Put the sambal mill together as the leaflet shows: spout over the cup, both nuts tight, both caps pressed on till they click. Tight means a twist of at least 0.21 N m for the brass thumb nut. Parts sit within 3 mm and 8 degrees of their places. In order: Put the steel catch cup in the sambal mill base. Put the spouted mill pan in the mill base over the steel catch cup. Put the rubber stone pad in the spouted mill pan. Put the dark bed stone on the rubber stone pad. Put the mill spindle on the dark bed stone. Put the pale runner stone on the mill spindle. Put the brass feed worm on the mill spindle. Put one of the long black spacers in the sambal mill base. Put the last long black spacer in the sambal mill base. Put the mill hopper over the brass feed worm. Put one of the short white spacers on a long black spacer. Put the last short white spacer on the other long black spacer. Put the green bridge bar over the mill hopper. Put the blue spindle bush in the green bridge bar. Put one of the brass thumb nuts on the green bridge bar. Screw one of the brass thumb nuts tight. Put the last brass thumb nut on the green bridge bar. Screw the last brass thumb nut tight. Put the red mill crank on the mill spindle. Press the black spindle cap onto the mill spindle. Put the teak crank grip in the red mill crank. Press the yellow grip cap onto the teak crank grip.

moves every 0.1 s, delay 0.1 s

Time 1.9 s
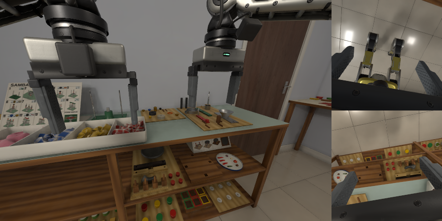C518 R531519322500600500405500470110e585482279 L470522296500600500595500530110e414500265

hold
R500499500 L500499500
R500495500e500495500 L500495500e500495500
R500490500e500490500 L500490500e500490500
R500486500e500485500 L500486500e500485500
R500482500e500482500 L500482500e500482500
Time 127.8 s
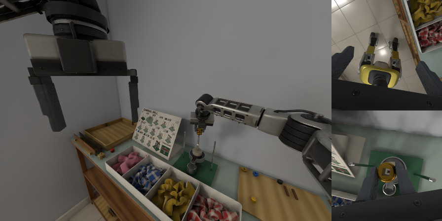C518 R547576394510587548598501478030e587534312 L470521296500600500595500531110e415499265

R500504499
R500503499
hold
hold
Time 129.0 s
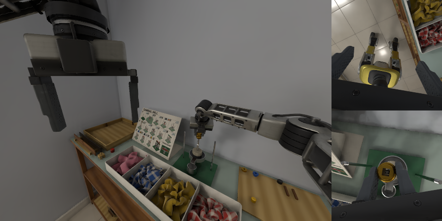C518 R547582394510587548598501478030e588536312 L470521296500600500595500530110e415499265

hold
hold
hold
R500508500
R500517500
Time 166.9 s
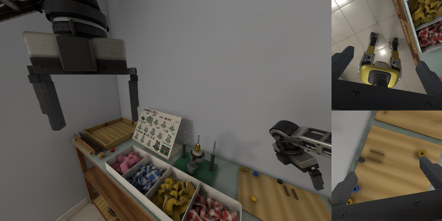C518 R636594336553585496493500400110e624541270 L470520296500600500595500531110e415499265

R543515469500515501500
R543515469500515501500
R542515471501515501500
R538514474501514501500e502503490 Le500500501
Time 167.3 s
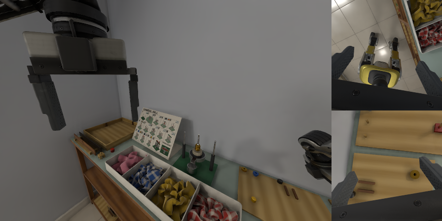C518 R655601323548586485470500405110e626540261 L470520296500600500595500530110e415499265

R531511479500511500500
R523508484500508500500
R515506489500505500500
hold
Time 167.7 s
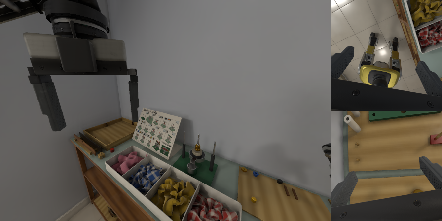C518 R668606314545587478455500411110e627541259 L470521296500600500595500530110e415500265

hold
hold
hold
B499500499
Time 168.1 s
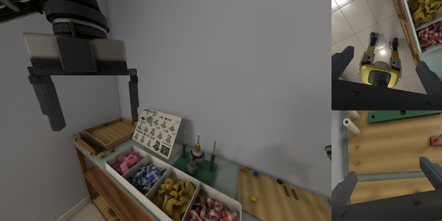C518 R669606314545587478455500411110e627541258 L470521296500600500595500531110e415500265

B491500490
B476501474
R502500497 L502499497 B461501458
R503499495 B451502446
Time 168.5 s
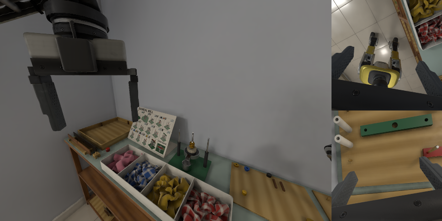C518 R669606314545586477455500411110e626541262 L470521296500600499595500531110e414499265

R502500497 L502499498 B448503442
B451503445
B460502455
B473501470
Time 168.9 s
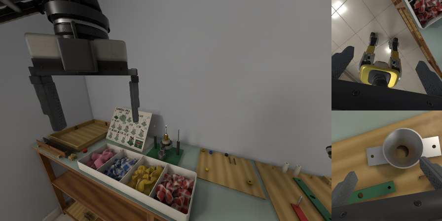C518 R669606314545587478455500411110e625541263 L471521296500600500595500531110e413500266

B489500488
R497500504 L497501503
hold
hold
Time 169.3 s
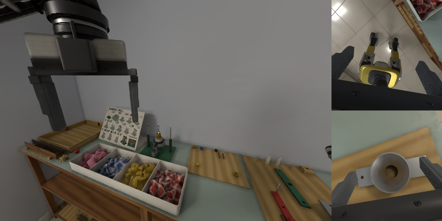C518 R669606314545587478455500411110e627541258 L470521296500600500595500531110e415499265

hold
hold
hold
hold
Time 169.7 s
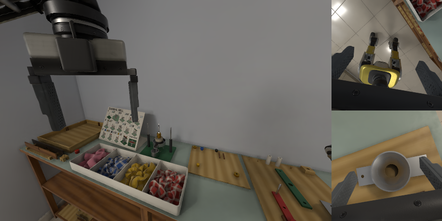C518 R669606314545587478455500411110e627541258 L470521296500600500595500530110e415500265

hold
R500512500
R500525500
R500530500500501500500
R500529500
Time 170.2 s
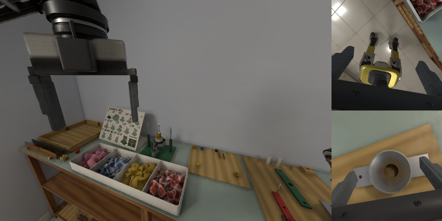C518 R669612314545587477455500411110e626541260 L470521296500600500595500530110e415500265

R500524499
R500518500
R500512500
R499509500
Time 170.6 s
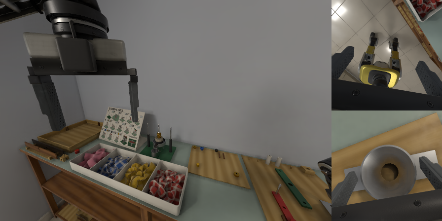C518 R669622314545587477454500411110e625542265 L470521296500600500595500530110e415500265

hold
R500501500
hold
hold
R500500500500500500460
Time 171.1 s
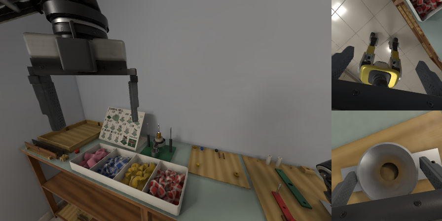C518 R669625314545587477454500411110e625542266 L470521296500600500595500531110e415500265

R500500500500500500460
R500500500500500500460
R500500500500500500490
R500493500500500500490
R499482500500499500490
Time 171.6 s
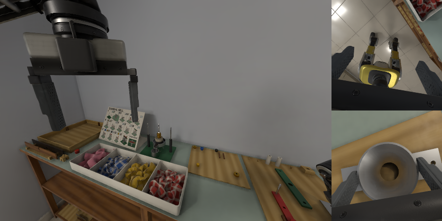C518 R669625314545587477454500411101e625542266 L470521296500600500595500531110e415500265

R494471503500495500500
R484465510500489500500
R475464518500486500500
R468468523499484500500e502501495
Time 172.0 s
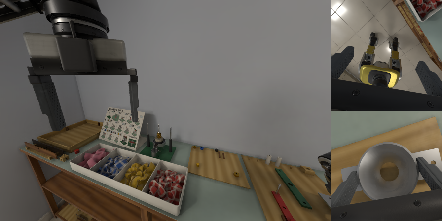C518 R665614316546587481462501408101e626541260 L470521296500600500595500530110e415500265

R464473525499484500500e500503501
R462475527500484500500
R461476527500484500500
R461476526500483500500
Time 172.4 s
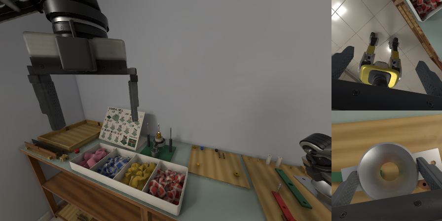C518 R650600326549587493486500401101e626541259 L470521296500600500595500530110e415499265

R461476526500483500500
R461476527500484500500
R460476528500484500500
R460477527500484500500
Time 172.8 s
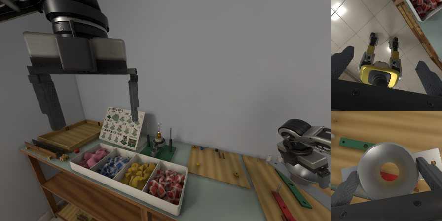C518 R632590338550586506511500401101e625541266 L470521296500600500595500530110e415499265

R461477526500483500500
R461476526500483500500
R461476527501484500500
R460476527501484500500
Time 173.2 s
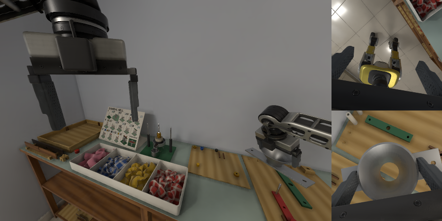C518 R614579350547586518536499407101e621541276 L470521296500600500595500530110e415499265

R462477525500484500500e486493525
R466479523500486500500e486491522
R472483519500488500500
R478487515500491500500
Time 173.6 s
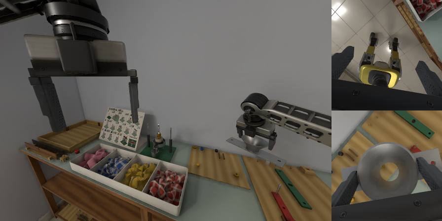C518 R598570361541586529557500418101e615539288 L470521296500600500595500531110e414500265

R487492509500495500500
R495496504501498500500
R499499501
hold
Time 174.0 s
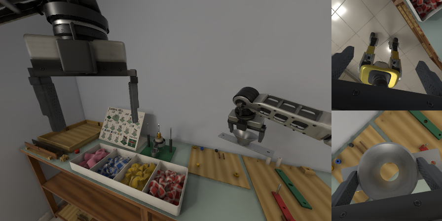C518 R591566365539586532565500424101e612537292 L470521296500600500595500531110e415500265

hold
B502500504
B506500513
B513500527
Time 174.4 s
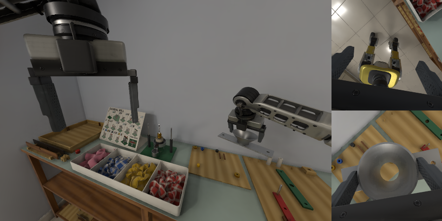C518 R591566365538586533564500424101e612537291 L470521296500600500595500531110e415500266

R498500501 B519501542
R497500502499499500500 B524501553
L498500500 B528502562
B531502568
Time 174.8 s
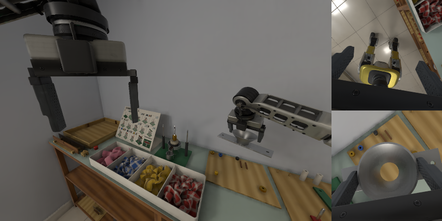C518 R591566365538587532565500424101e614537288 L470521296500600500595500531110e416500266

R499499500 L498500500 B532502571
B531502571
B530502567
R500498499501500500500 B527502561
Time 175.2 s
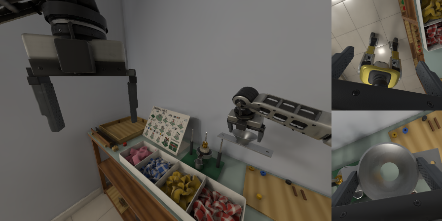C518 R591566365538587532565500424101e614537287 L470521296500600500595500531110e416500266

B523501552
L501500499 B518501541
B513500528
R501500498 B506500513
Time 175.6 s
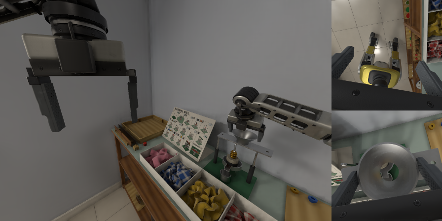C518 R591566365538586533565500424101e613537290 L470521296500600500595500531110e415500265

R502500498 L502500499
hold
hold
L499500501
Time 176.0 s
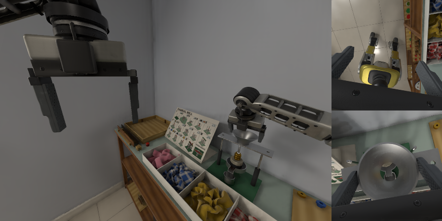C518 R591566365538586533565500424101e612537292 L470521296500600500595500530110e414500266

hold
hold
R506500508
R511501517
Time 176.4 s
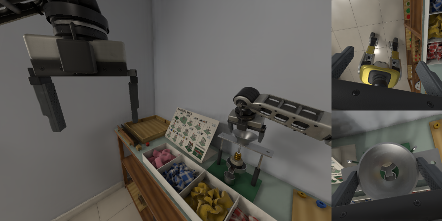C518 R591566366538586533565500424101e612537292 L470521296500600500595500531110e414500265

R513504521500501500500
R513505520
R509508515
R506510509
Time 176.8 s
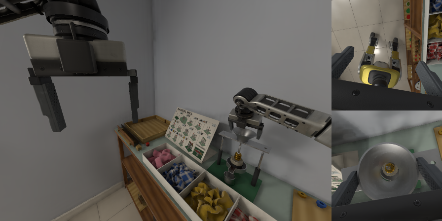C518 R597568374538587532564500424101e610538295 L470521296500600500595500530110e414500265

R503510504
R501508501
R500506500500501500500
R500504499
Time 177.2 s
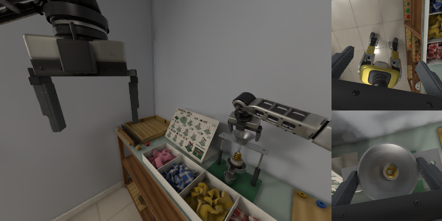C518 R598573376538586532564500424101e609539295 L470521296500600500595500530110e414500265

R500502500
R501501500
R500501500
R499500500
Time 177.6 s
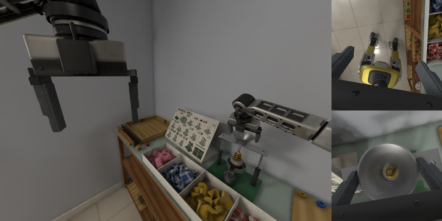C518 R598574376538587532564500423101e609539295 L470521296500600500595500531110e415500265

R499500500
R499500499
R500500499
hold
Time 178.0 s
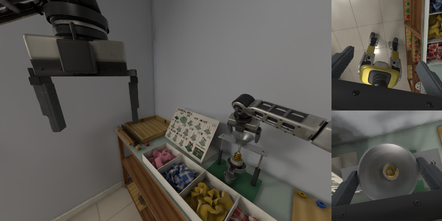C518 R598574376538587532564500423101e609539295 L470521296500600500595500531110e414500265

R501501500
R500503500
hold
hold
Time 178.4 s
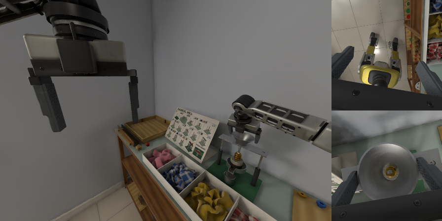C518 R598575376538587532564500423101e609539295 L470521296500600500595500531110e414500265

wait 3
R500499499
hold
hold
R501504499
R501508499
R500508499
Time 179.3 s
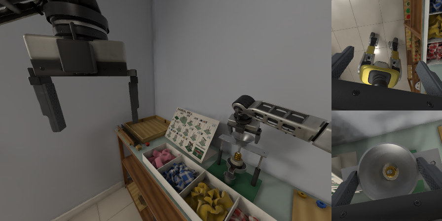C518 R598576376538587532564501423101e610540295 L470521296500600500595500531110e415500265

R500506499
R502503499
R504501499
R504502499
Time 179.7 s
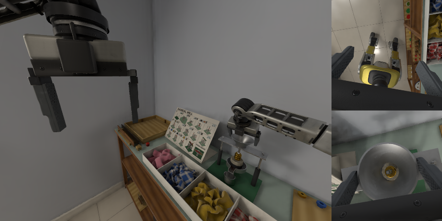C518 R598578376538586532564501423101e610540295 L470521296500600500595500531110e415500265

R503502499
R499502499
R496502499
R496502499
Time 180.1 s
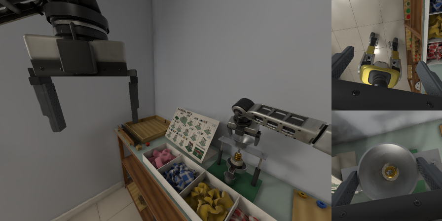C518 R598578376538586533564500423101e610540295 L470521296500600500595500530110e415500265

R498503500
R500504500
R502504500
hold
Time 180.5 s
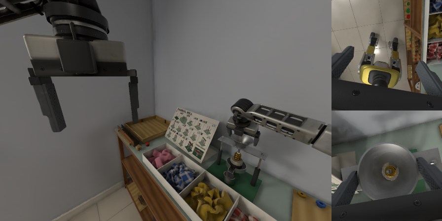C518 R597578376539586533564500423101e610540295 L470521296500600500595500531110e415500266

hold
R502503500
R502501501
R502501502
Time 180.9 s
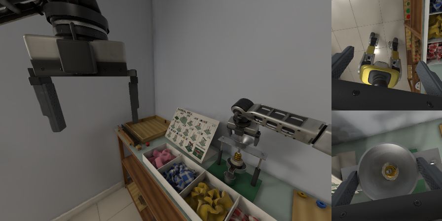C518 R598578376538586532564500423101e610540295 L470521296500600500595500530110e415500265

R501502504
hold
R500502501
R500502496
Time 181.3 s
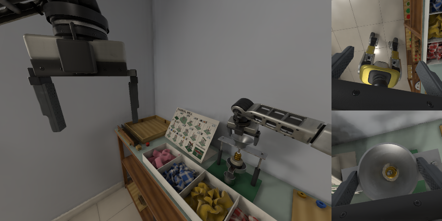C518 R598578377538587532564500423101e609540295 L470521296500600500595500531110e415500266

R499502493
hold
R501500497
R502501499
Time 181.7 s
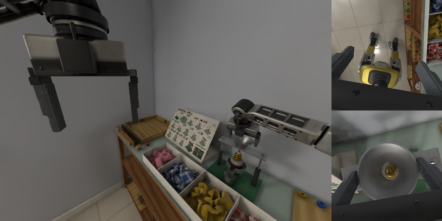C518 R598579375538586533564501423101e610541294 L470521296500600500595500531110e415500265

R502502501
hold
hold
hold
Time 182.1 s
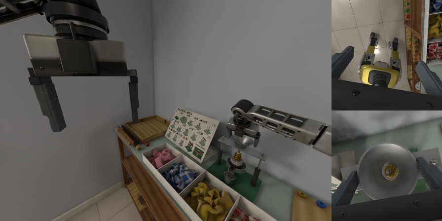C518 R598580376538587532564501423101e610541294 L470521296500600500595500530110e415500265

R501506499
R501514499
R501521499
R501525499
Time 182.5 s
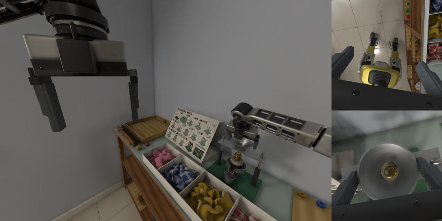C518 R598584376538587533564501423101e610541294 L470521296500600500595500530110e415500265

R501524499
R501520499
R501515500
R501511500
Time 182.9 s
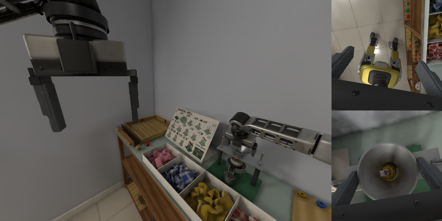C518 R598594376538587533564501423101e610544294 L470521296500600500595500530110e415500265

R501508500
R501506500
R501503499
R501501499
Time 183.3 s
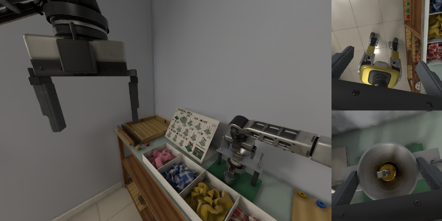C518 R598597376538587532564501423101e610545294 L470521296500600500595500531110e415500265

hold
hold
R501501500500500500514
hold
R500498500
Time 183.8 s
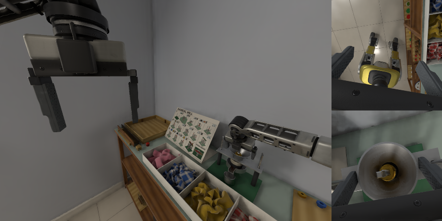C518 R598597376538587532564501423110e610545294 L470521296500600500595500531110e415500265

R499488500
R499475500
R500462500501498499500e502489499
R501454499502496498500e503488498
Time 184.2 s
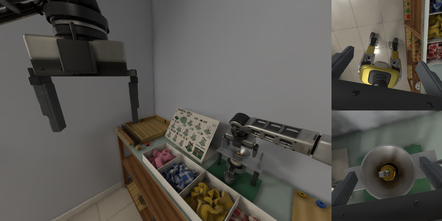C518 R598592376538587532564501423110e610544294 L470521296500600500595500531110e415500265

R505454498502495497500e504490493
R513461496502495497460e507492490
R528480490502495497460
R542500484502495497460
